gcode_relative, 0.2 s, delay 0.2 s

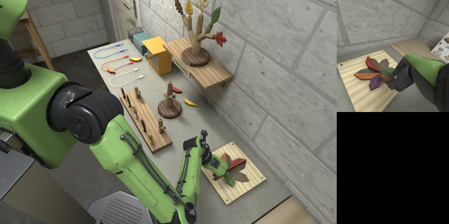R 316 -487 91, 26 -4 -97, -19 -98 -1, 3, tips 15 34 125, 15 60 125, 7 44 63, -10 42 56. Base. Camera -156 -438 986, 60 24 -77, 37 -93 0

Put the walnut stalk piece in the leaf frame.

G91 G1 X-0.6 Y-4.6 Z-1.3 A0.3 B0.0 C-6.8 S0.0
